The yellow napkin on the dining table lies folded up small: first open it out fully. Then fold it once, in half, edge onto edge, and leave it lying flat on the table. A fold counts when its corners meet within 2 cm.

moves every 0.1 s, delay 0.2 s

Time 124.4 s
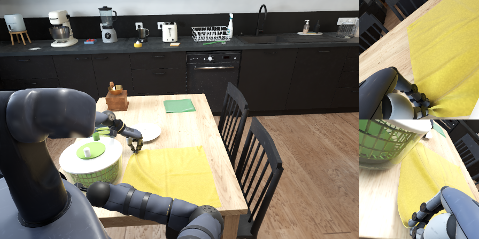C529 R449672402502600507531493595000t515537624i524546624m506546624r490543558l478541552e518634353 L446676493502600501403502476000t515462625i524451625m508449626r490457556l478459551e371605433

L500499500
L500495500
L501490500
L501487500
L501490500
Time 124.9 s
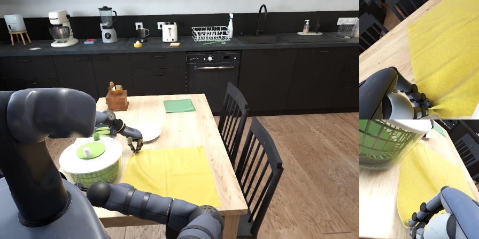C529 R449672402502600507531493595000t515537624i524546624m506546624r490543558l478541552e518634353 L446675493502600501403502476000t515462625i524451625m508449626r490457556l478459551e370605433

hold
hold
hold
hold
hold
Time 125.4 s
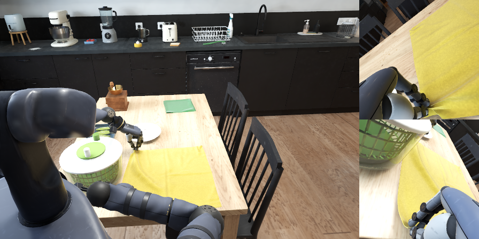C529 R449672402502600507531493595000t515537624i524546624m506546624r490543558l478541552e518634353 L447671493502600501403502476000t515462625i524451625m508449626r490457556l478459551e370604433

hold
hold
hold
hold
hold
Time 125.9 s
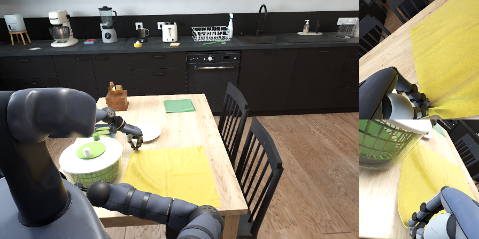C529 R449672402502600507531493595000t515537624i524546624m506546624r490543558l478541552e518634353 L447671493502600501403502476000t515462625i524451625m508449626r490457556l478459551e370604433

hold
hold
hold
hold
R506488499501501501500 L506491500
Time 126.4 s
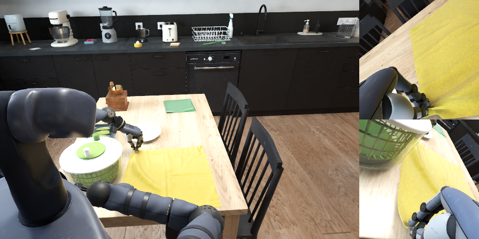C529 R449672402502600507531493595000t515537624i524546624m506546624r490543558l478541552e518634353 L447671493502600501403502476000t515462625i524451625m508449626r490457556l478459551e370604433

R512477498502503502500 L512482501
R518470498502504502500e517482502 L518475501
R522468499502505502500e521470504 L520474500
R525469499502509502500e523463504 L523475501500500499500
R528473500502512502500e521461502 L525477502501500498500e514491506
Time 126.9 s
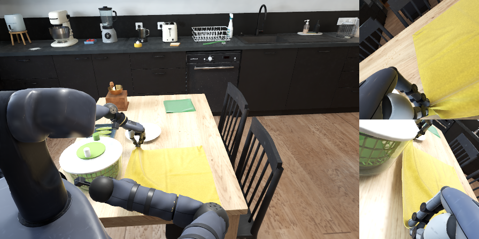C529 R452666401500600509534492594000t515537624i524546624m506546624r490543558l478541552e522630353 L450667493502600501403502476000t515462625i524451625m508449626r490457556l478459551e372603434

R531476501502515502500e518462500 L526479502501499498500
R533479501502516502500e518463497 L526482501502499498500
R532484501501517502500e515467496 L526487501502499498500
R531489501501517502500e513468495 L526491501
R529492501501518502500e511472495 L524494502501499499500
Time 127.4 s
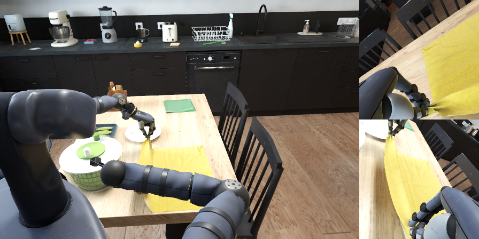C529 R468650402499599514555489583000t515537624i524547624m506546624r490543558l478541552e533610353 L464653494505600502403505475000t515462625i524451625m508449626r490457556l478459551e379599437

R527494501500518502500e507479496 L523495501502499499500
R526495501500518502500e507482495 L521496500502499499500
R525496501501518502500e506482495 L521497500502499499500
R526499501501518503500e507485494 L521500500502499498500
R527501502500518503500e508485493 L522501501
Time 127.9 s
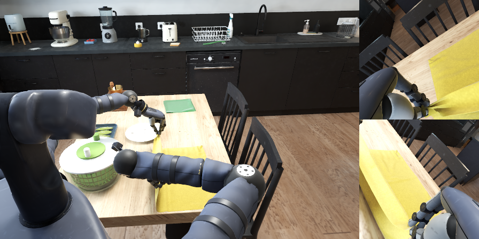C529 R484645403499599515580491560000t515537624i524547624m506546624r490543558l478541552e539597351 L477650495507600505404508473000t515462625i524451625m508449626r490457556l478459551e388598440

R528504501501517503500e506481493 L522502502501500499500
R528507500501518503500e504482494 L522506501501500498500
R528508501501518503500e506486493 L522506501502500498500
R528510501501518503500t501506498e508498493 L522508501502500498500
R528512501501518503500 L522510501
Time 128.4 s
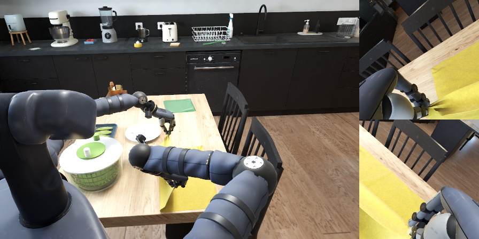C529 R498647404499598517595496530000t515537624i524547624m506546624r490543558l478541552e542588347 L489651496510599507404511473000t515462625i524451625m508449626r490457556l478459551e397599441

R528513501501517503500 L522511501501500498500
R528516501501517503500 L522512501502500498500
R527518501501518503500 L521515501502500498500
R527522501500518504500 L521518501502500498500
R527524501500517504500 L521521501502500498500
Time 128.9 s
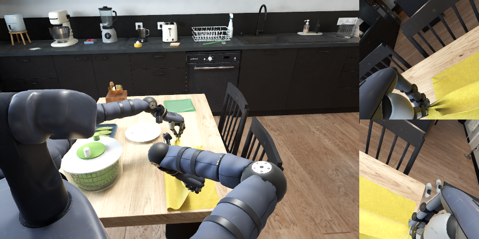C529 R513654405499598520600501498000t515537624i524547624m506546624r490543558l478541552e546591344 L501656497513599510405515473000t515462625i524451625m508449626r490457556l478459551e408602442

R525524501501516503500 L520520501
R520520501501513502500 L516517501501500499500
R511512501501507501500 L508510500
R503504500 L502503500501499499500
hold
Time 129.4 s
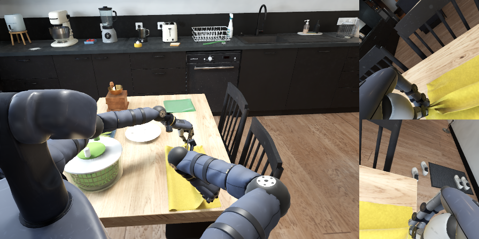C529 R527666406499598521595508468000t515537624i524547624m506546624r490543558l478541552e549599342 L512666498515598512405518474000t515462625i524451625m508449626r490457556l478459551e419609440

R500499500500500500500
hold
R500500500
hold
hold
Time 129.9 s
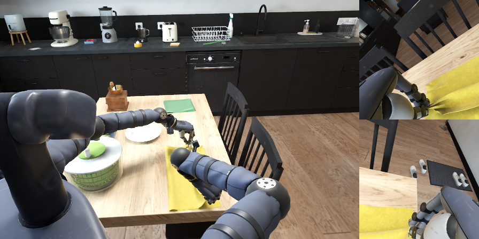C529 R528667406499598521594508466000t515537624i524547624m506546624r490543558l478541552e549600342 L512667498516598513405519473000t515462625i524451625m508449626r490457556l478459551e419610440

hold
hold
hold
hold
hold
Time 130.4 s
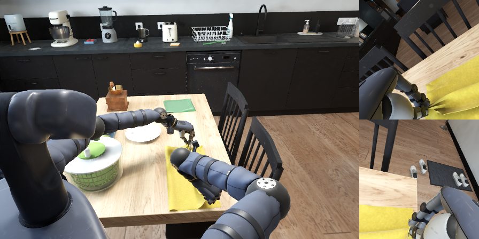C529 R527667406499598521594508467000t515537624i524547624m506546624r490543558l478541552e549600342 L512667498516598513405519473000t515462625i524451625m508449626r490457556l478459551e419610440

hold
hold
hold
hold
hold
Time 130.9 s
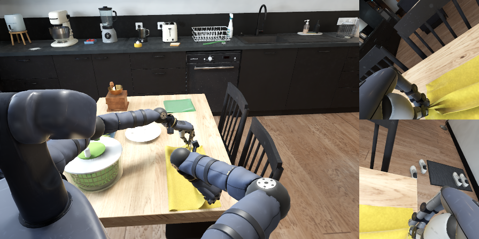C529 R527667406499598521594508467000t515537624i524547624m506546624r490543558l478541552e549600342 L512667498516598513405519473000t515462625i524451625m508449626r490457556l478459551e419610440

hold
hold
hold
hold
hold
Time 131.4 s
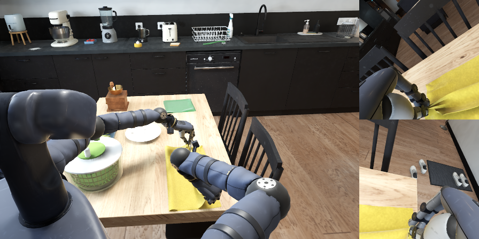C529 R527667406499598521594508467000t515537624i524547624m506546624r490543558l478541552e549600342 L512667498516598513405519473000t515462625i524451625m508449626r490457556l478459551e419610440

hold
hold
hold
hold
hold
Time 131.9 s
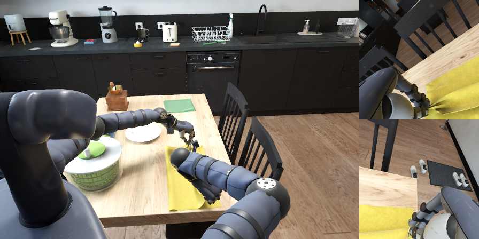C529 R527667406499598521594508467000t515537624i524547624m506546624r490543558l478541552e549600342 L512667498516598513405519473000t515462625i524451625m508449626r490457556l478459551e419610440

hold
hold
hold
hold
hold
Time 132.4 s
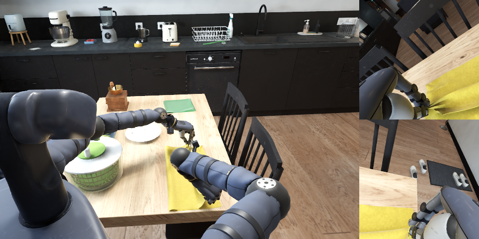C529 R527667406499598521594508467000t515537624i524547624m506546624r490543558l478541552e549600342 L512667498516598513405519473000t515462625i524451625m508449626r490457556l478459551e419610440

hold
hold
hold
hold
hold
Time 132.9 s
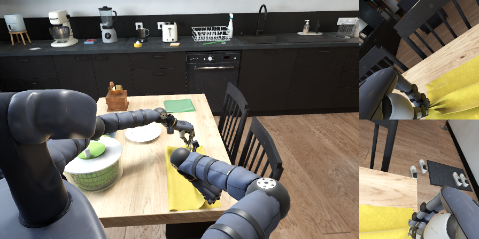C529 R527667406499598521594508467000t515537624i524547624m506546624r490543558l478541552e549600342 L512667498516598513405519473000t515462625i524451625m508449626r490457556l478459551e419610440

hold
hold
hold
R505504500500502500500 L506504500500501500500
R511509501500504501500 L512508500
